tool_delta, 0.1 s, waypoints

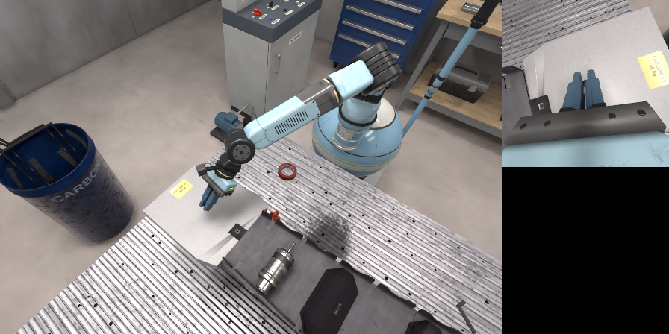R -139 773 407, -48 76 -44, -68 0 74, 10. Camera 836, 0 81 58, 100 0 0

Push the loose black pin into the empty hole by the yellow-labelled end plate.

R492456493501501500490
